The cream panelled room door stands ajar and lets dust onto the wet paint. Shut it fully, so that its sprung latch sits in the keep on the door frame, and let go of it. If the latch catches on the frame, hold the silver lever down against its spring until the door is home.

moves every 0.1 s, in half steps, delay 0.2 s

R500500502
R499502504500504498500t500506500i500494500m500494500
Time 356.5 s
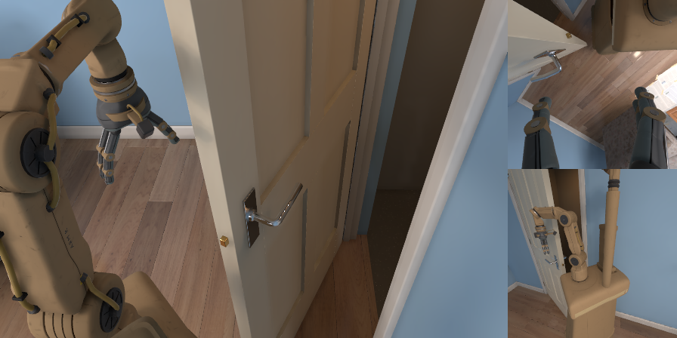C545 R445608370500600500424500436106t500437622i510562623m490562623e438558318

R500506508503510497500t500512500i500489500m500489500
R501508515505518495500t500511500i500489500m500489500
R500510518506524491500t500510499i500490499m500490499
R503514521507532489500t500507499i500490499m500490499
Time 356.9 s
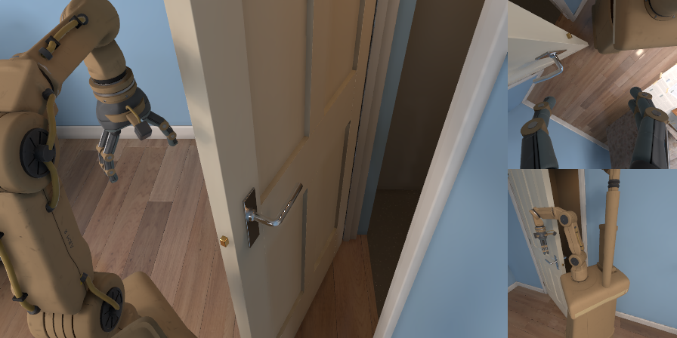C545 R445609371502600502420502440095t500445623i510554624m490554624e438558318

R508514527509538488500t500506500i500489500m500489500
R512514529511542486500t500505500i500488500m500488500
R516514530513544487500t500506500i500488500m500488500
R517516531513544487500t500507500i500488500m500488500
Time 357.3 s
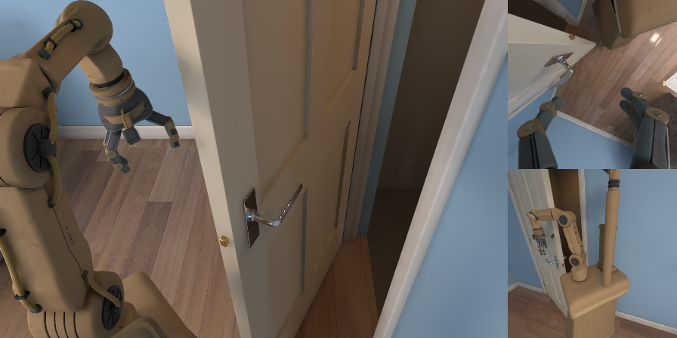C545 R447612376512599506408513463074t500454622i510542623m490542623e437558319

R517516531513544487500t500508500i500488500m500488500
R517516531513546487500t500509500i500488500m500488500
R520516529513546487500t500509500i500488500m500488500
R520518529515546487500t500509500i500488500m500488500
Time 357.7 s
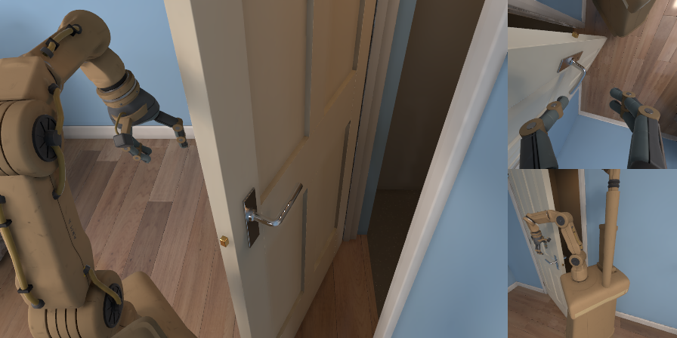C545 R451615382524597509403525497052t500462622i510528623m490528623e437559323

R520518529515548487500t500511500i500488500m500488500
R522520528515548487500t500512500i500492500m500492500
R522522528518548486500t500512500i500494500m500494500
R522524528518550486500t500513500i500496500m500496500
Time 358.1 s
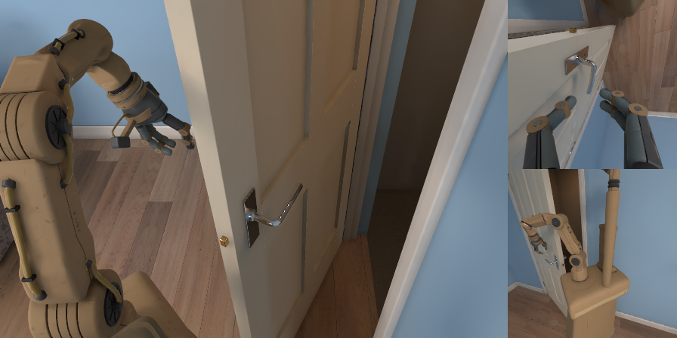C545 R456619388537593508412532535027t500473622i510515623m490515623e436561330

R522524528520552484500t500505500i500498500m500498500
R524526528520552484500t500508497i500492497m500492497
R525528526522554485500t500503500i500499500m500499500
R525530524522552485500t500506498i500496498m500496498
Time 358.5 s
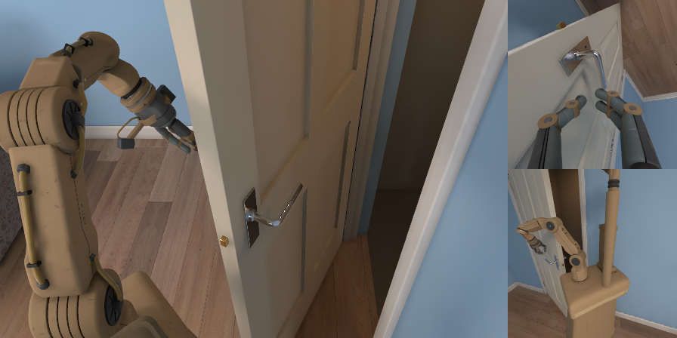C545 R461624394550587503436534569011t500485622i510510623m490510623e435565339

R524528520520546484500t500512495i500492497m500492497
R521522515517536488500t500500501i500501501m500501501
R514516511512526491500t500504499i500498499m500498499
R509508506507516496500t500495503i500506502m500506502
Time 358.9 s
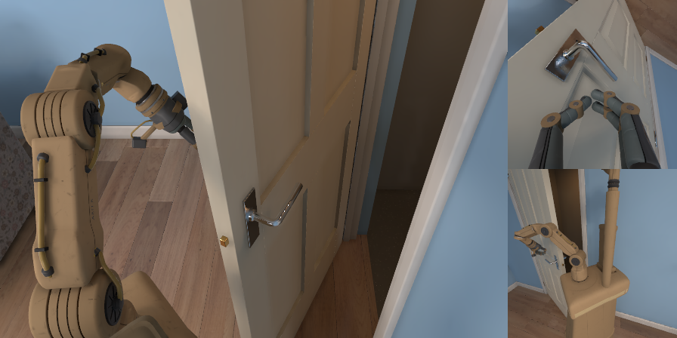C545 R467630398559580495471527592000t500494619i510504621m490504621e435573348

hold
hold
R500502502t500499501i500501501m500501501
R508514500500500498500t500504500i500496500m500496500
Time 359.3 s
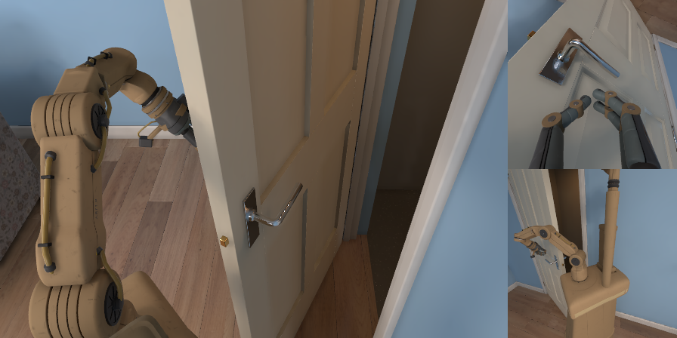C545 R469632399561579493481524595003t500491622i510508623m490508623e435576351

R521526499t500505500
R531540499500502498500t500505500i500495500m500495500
R535550498501504496500t500503499i500498499m500498499
R535552498503504495500t500511494i500491496m500491496
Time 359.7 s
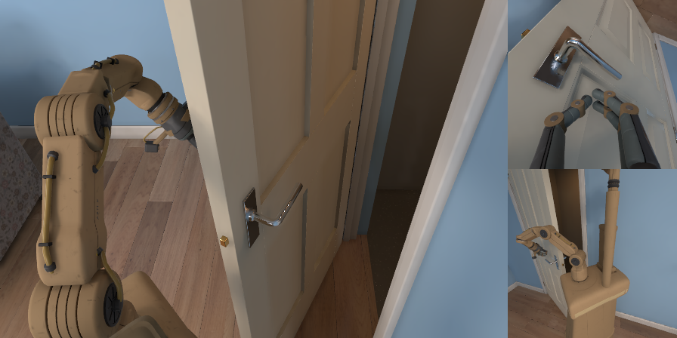C545 R472636399562578493481524595000t500493622i510506623m490506623e436576352

R533552498503502497500t500520488i500484492m500484492
R525550498t500521486i500483491m500483491
R517546498500500500500t500513493i500489495m500489495
R515540497496502499500t500504498i500496498m500496498
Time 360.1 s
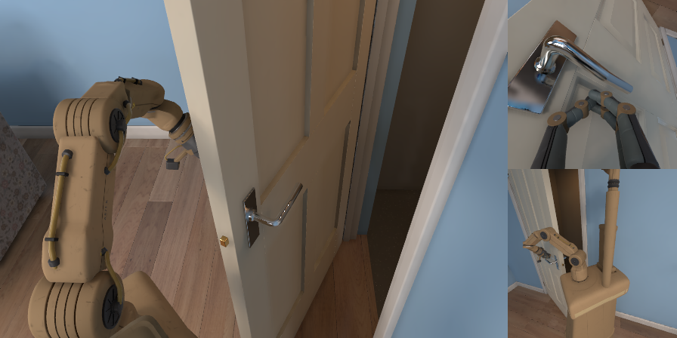C545 R479648398564577492485523596000t500499620i510501621m490501621e439580355

R516538493493504496500t500497501i500503501m500502501
R528530484493504496500t500497501i500503501m500503501
R543518473492504498500i500503501m500502501
R564514462490504498500t500498501i500502501
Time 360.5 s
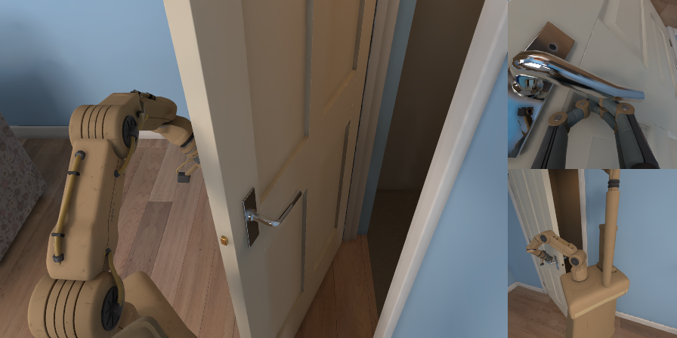C545 R483656396565575488487526596000t500499620i510501621m490502622e441585358

R578514455491504496500
R587514453491504496500t500497501
R589512453489504495500i500502501
R590512455491504494500
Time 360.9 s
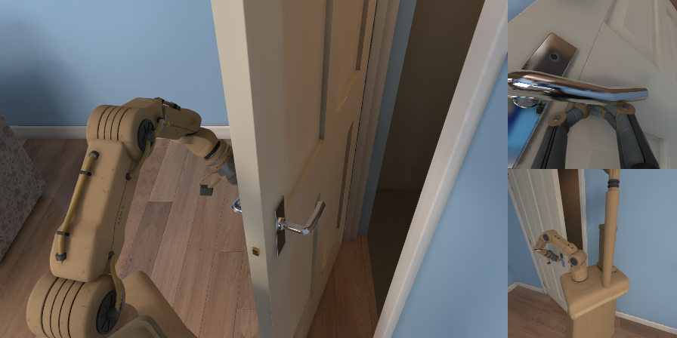C545 R497659388566573482490532594000t500499620i510501622m490503622e448586357

R590512457492502492500
R592510460492500492500i500503501
R593512464494500492500
R592510466496500493500t500497501m500501501
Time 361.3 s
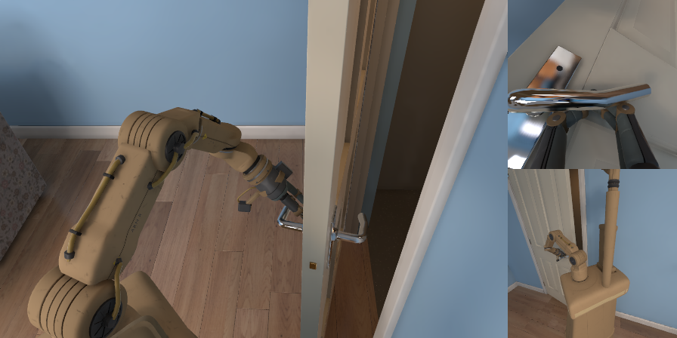C545 R517661378568569476494539592000t500498620i510501622m490502622e458588355

R589506469496500491500
R577502477496498493500t500497500
R563498484496496493500m500501500
R548498487497496493500
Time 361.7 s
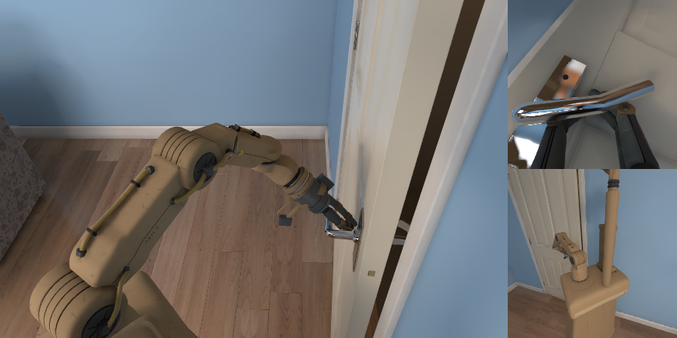C545 R537663371571565473496542591000t500498620i510502622m490502623e469594352

R537498490
R528498494499498496500
R523496497499500494500m500502501
R515488499502506492500
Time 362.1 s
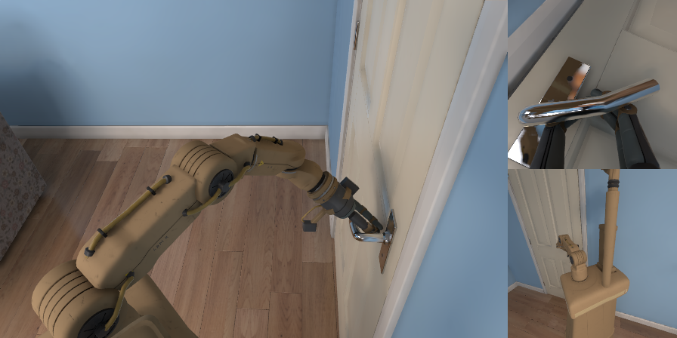C545 R547663368573563474496543590000t500497619i510505623m490502622e474600350

R510474500502510492500i500499500
R506460499504512493500i500498500
R504448501504512491500i500498499
R498446500504510493500i500497499
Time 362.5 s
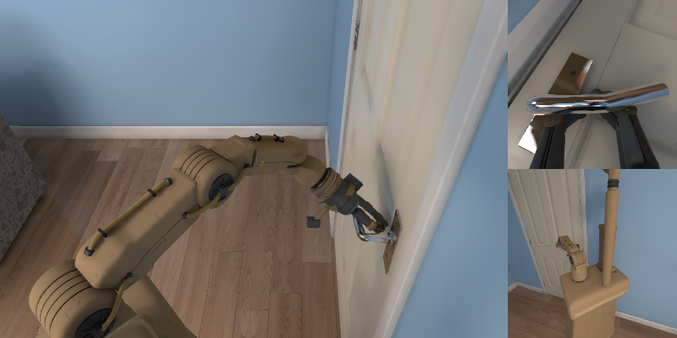C545 R549659368574560470503542591000t500496619i510505623m490503622e475602350

R490450500501508494500
R479458503
R472466508t500500501m500499500
R480480506
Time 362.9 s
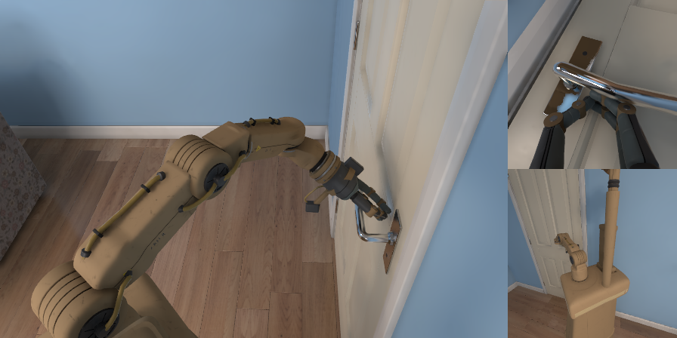C545 R547648368574558466511539591000t500495620i510503623m490504623e473597350

Rt500505498i500495498m500496498
Rt500501500i500498499m500499499
Rt500501500
hold
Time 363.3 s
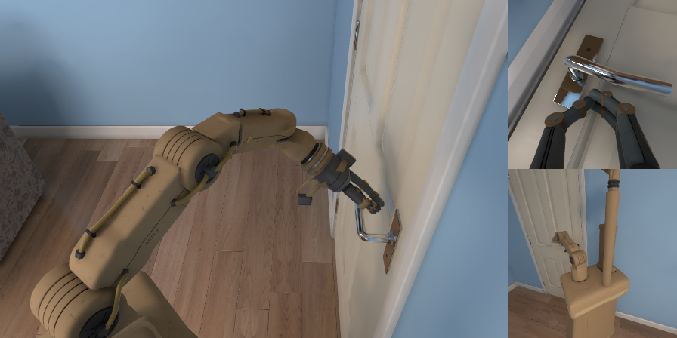C545 R544645369574558466511540591000t500496620i510502623m490503622e470593350

Rm500499500
R495500503
Rm500498500
R497498503
hold
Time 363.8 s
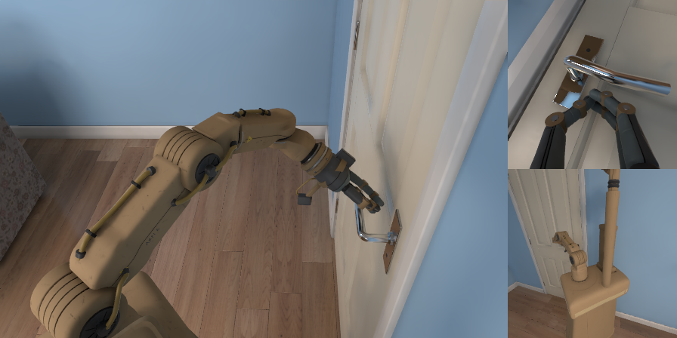C545 R544645369574558466511540591000t500496620i510503623m490503623e470593350

Rt500502500m500498499
hold
R486492505t500497502i500503501m500503501
R468478513t500474507i500525506m500526506
R449460523t500451505i500546504m500543505
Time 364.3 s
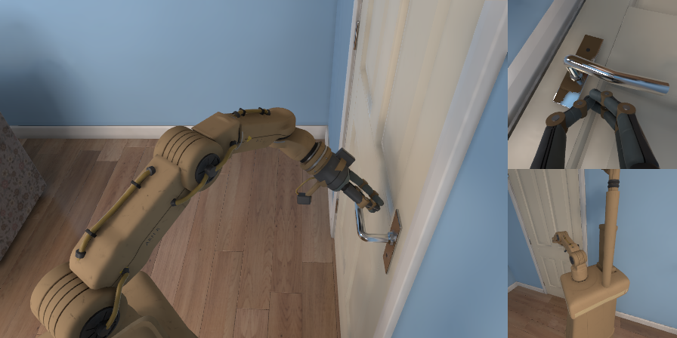C545 R544645369574558466511540591000t500496621i510503623m490503623e470593350

R431448531t500448500i500551500m500547501
R424444536t500464495i500540495m500540495
R424444536500500500500t500480494m500524494
R434450530t500492497
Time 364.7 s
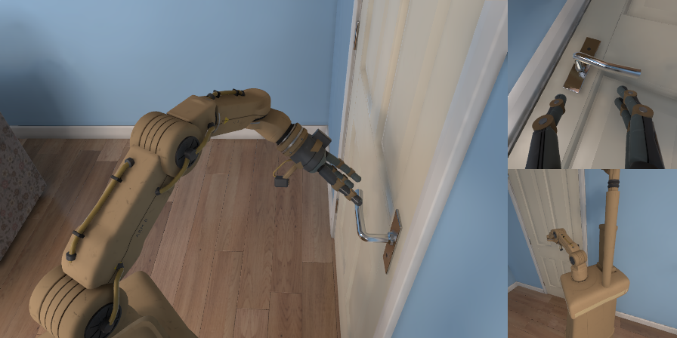C545 R532636375575557467511539591083t500449627i510548628m490545629e464586351

R450462521
R470478514
R486492507
hold
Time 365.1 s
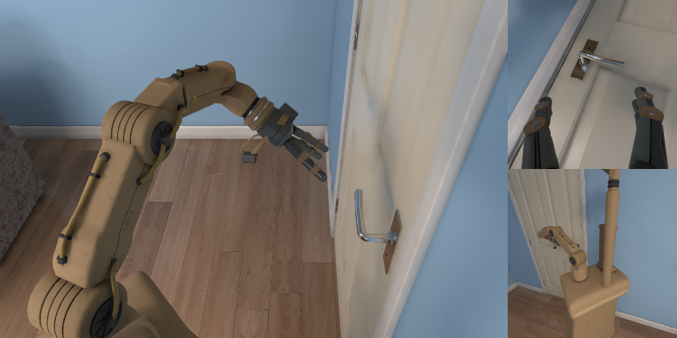C545 R519626380575557467510539591106t500437622i510562624m490562624e456581352

R500500502
hold
hold
hold
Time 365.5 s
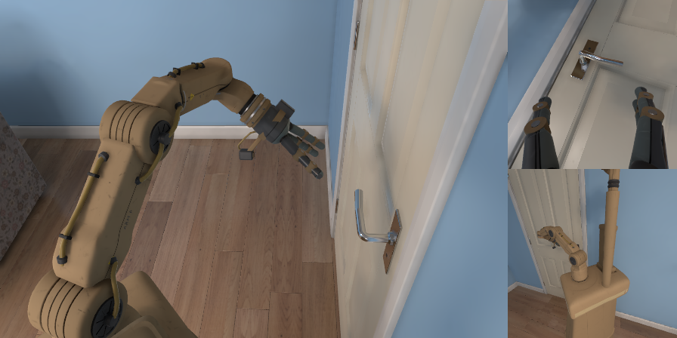C545 R518625381575558467511539591106t500436622i510563624m490562623e455581352

hold
hold
hold
hold
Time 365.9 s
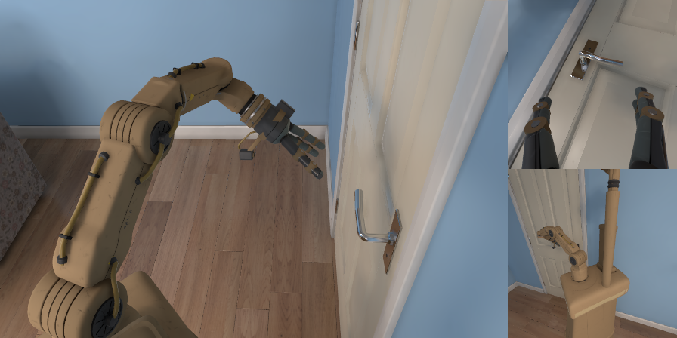C545 R518625381575558467511539591106t500436622i510563624m490562623e455582352

hold
hold
hold
hold
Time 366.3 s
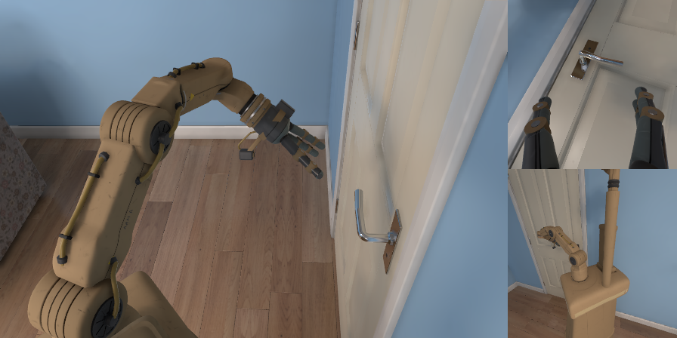C545 R518625381575558467511539591106t500436622i510563624m490562623e455582352

done
